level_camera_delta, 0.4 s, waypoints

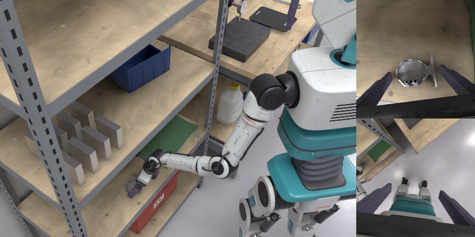R 473 677 1117, 0 100 0, 98 0 18, 128. L -142 1398 926, -38 91 14, 34 0 94, 128. Camera 1949, 2 72 69, 100 -3 0

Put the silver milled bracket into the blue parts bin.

R500500500 L500514500
